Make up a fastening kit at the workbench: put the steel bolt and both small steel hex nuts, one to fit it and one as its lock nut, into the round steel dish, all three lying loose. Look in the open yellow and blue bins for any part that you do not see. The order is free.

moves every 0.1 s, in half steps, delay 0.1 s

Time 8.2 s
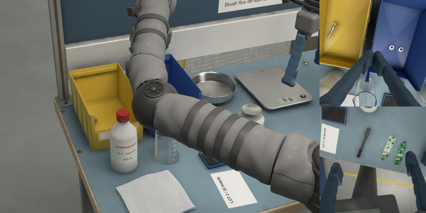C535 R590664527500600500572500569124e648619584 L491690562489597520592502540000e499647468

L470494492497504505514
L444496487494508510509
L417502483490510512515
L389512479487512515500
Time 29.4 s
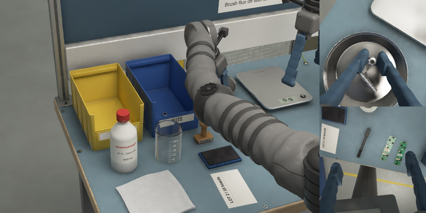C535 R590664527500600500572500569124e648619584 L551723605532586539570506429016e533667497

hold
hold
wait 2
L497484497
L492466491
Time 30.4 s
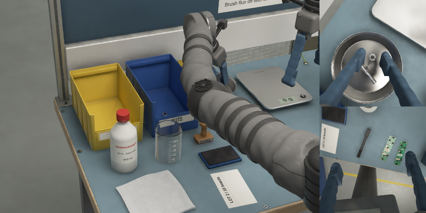C535 R590664527500600500572500569124e648619584 L549714603531587538571505430030e529664495

L460382457484478501500
L448392450482474502504
L432416441480472502500e459442470
L415438430480470504500
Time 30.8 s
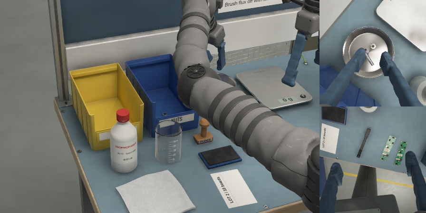C535 R590664527500600500572500569124e648619584 L543696597526590535579501438030e523653492

L403462421480468504500
L390478415482466504500
L385488410482466504500
L383496411482466504500
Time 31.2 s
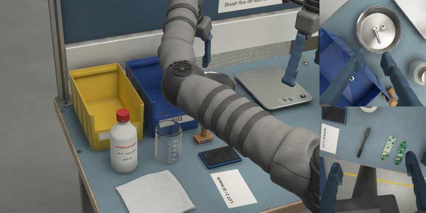C535 R590664527500600500572500569124e648619584 L528690585519593531588498452034e514647485

L392508417483466506500
L403528429483466506500
L425554449485466507500
L446580467485466507500e487536486
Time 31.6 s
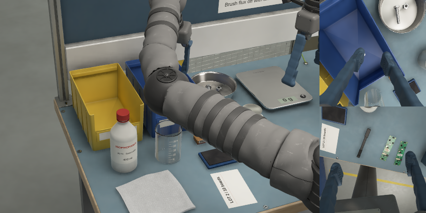C535 R590664527500600500572500569124e648619584 L512691573511596525595497469034e505645476

L468606486487468507500
L484622499489472506500
L493620508493478506500
L498610511495484505500
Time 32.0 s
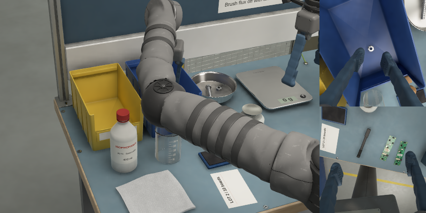C535 R590664527500600500572500569124e648619584 L506707571504598520599499485034e504651474

L500586508
L501564506
L501536504
L500520502
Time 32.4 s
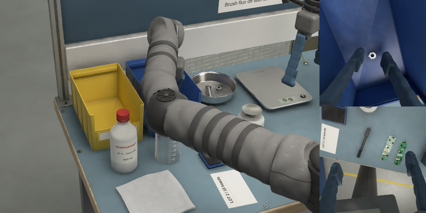C535 R590664527500600500572500569124e648619583 L506720572502598519600500490034e506658477

hold
hold
hold
hold
L500516502
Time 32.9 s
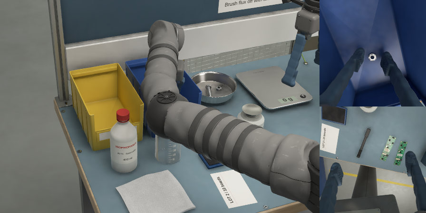C535 R590664527500600500572500569124e648619584 L506722572502598519600500490034e506660477

L503530503
L503538505
L503534503
hold
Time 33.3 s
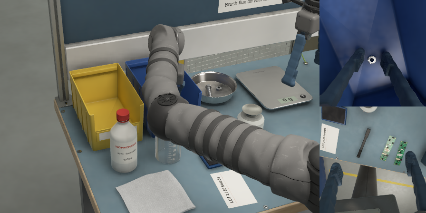C535 R590664527500600500572500569124e648619584 L507725573502598519600500490034e507662477

hold
L500508502
L500508502500500500490
L500508502500500500490
L500508502500500500490
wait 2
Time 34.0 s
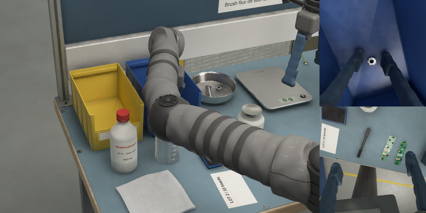C535 R590664527500600500572500569124e648619584 L507727573502598519600500490033e508662478

L500506500502500500477
hold
hold
L498506500500500500500
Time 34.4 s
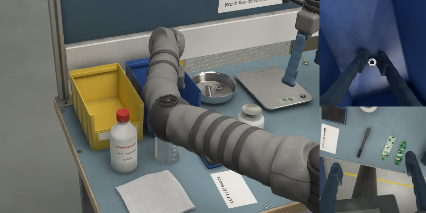C535 R590664527500600500572500569124e648619584 L507727573502598519600500490016e507663477

hold
hold
hold
L497488497
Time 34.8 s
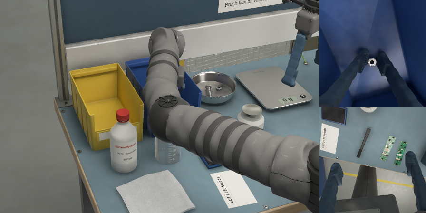C535 R590664527500600500572500569124e648619584 L507727573502598519600500490016e507663477

L497468495
L498438492500498500500
L498408490500494498500
L499382488500490498500e485440489
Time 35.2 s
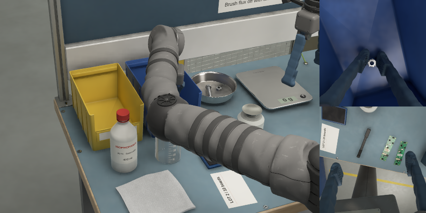C535 R590664527500600500572500569124e648619584 L507724573502598519600500491014e506661477

L499368486501484496500
L508364490501480496500
L520374498501476496500
L541398512501474494500
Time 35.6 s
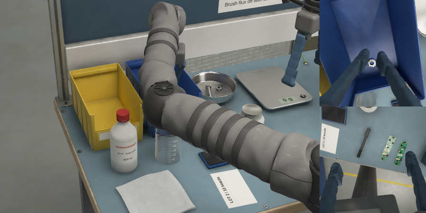C535 R590664527500600500572500569124e648619584 L507705571502598520600499497014e504652475

L565422527501472494500
L590452546501472494500
L609474560501472496500
L623490570503472495500
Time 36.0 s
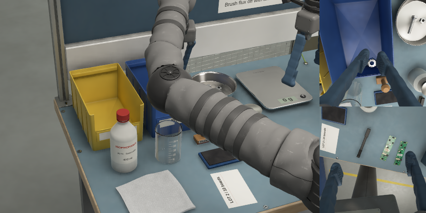C535 R590664527500600500572500569124e648619583 L514692574502598521599496512014e508644478

L628498573503472495500
L629504575505472495500e587512573
L626512573503472493500
L613528568503472493500
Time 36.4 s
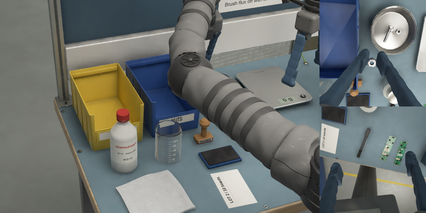C535 R590664527500600500572500569124e648619583 L533690584501598522596493526014e519643489

L593548560503472495500
L566576549505472495500
L543602540505474495500
L523616532505478495500
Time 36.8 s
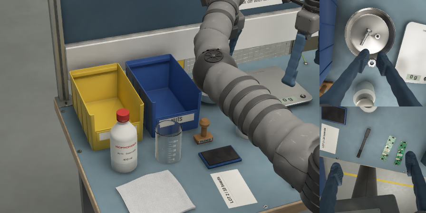C535 R590664527500600500572500569124e648619583 L548696594501597523591490540014e532647498

L511620524503482495500
L506608519502488498500
L503592514502492498500
L502568510
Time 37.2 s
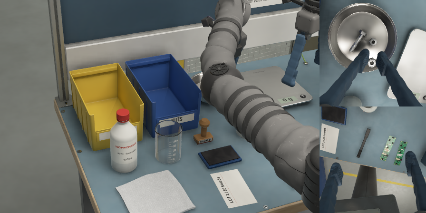C535 R590664527500600500572500569124e648619583 L551714598501597524586487549014e537657500

L501546506
L499526504
hold
hold
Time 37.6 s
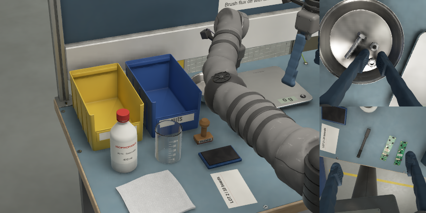C535 R590664527500600500572500569124e648619583 L551722600501597525585486550014e539662501

hold
hold
L500500500500500500515
hold
hold
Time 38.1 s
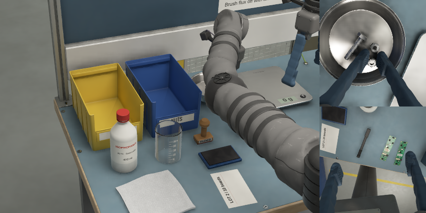C535 R590664527500600500572500569124e648619584 L551723600501597525585486550014e539663501

hold
hold
hold
L500484498
L499466494500500500503
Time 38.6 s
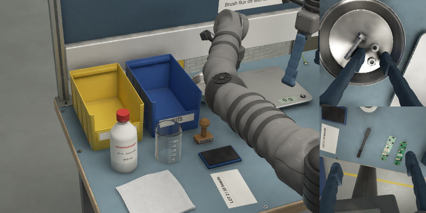C535 R590664527500600500572500569124e648619584 L551723600501597525585486550030e539663501

L499440488
L500420480500500500516e471464490
L503402467e457458483
L506394452498500500523
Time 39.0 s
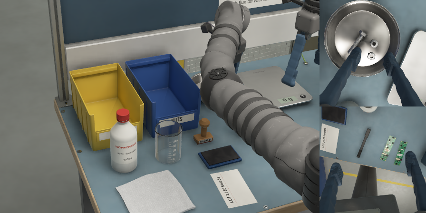C535 R590664527500600500572500569124e648619584 L551714598501597525585486550046e536659500

L508394433
L511398418498500500533
L514402403
L515408397498500498529
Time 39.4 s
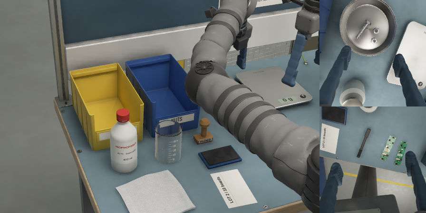C535 R590664527500600500572500569124e648619584 L553699588500597526585486550094e527652495

L515414399498500498500
L513422407498500498514
L512436422
L510450441
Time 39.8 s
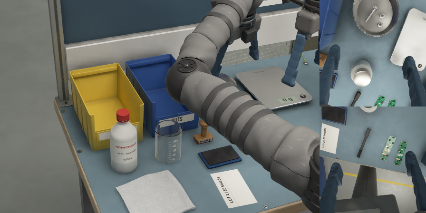C535 R590664527500600500572500569124e648619584 L555685574500597526585486550124e517646487

L506470462
hold
hold
hold
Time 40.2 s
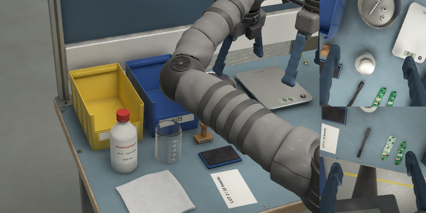C535 R590664527500600500572500569124e648619584 L556680568501597525585486551124e513642484

hold
hold
hold
hold
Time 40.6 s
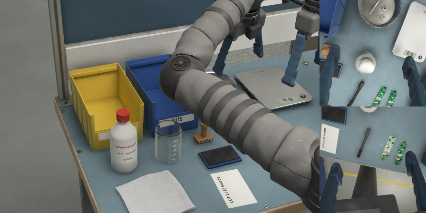C535 R590664527500600500572500569124e648619584 L556680567501597525585486551124e513642484

hold
hold
hold
hold
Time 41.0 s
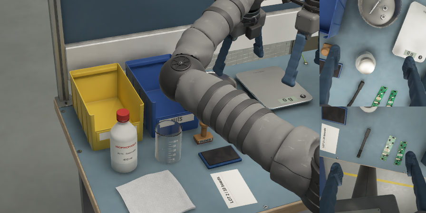C535 R590664527500600500572500569124e648619584 L556680567501597525585486551124e513642484

done
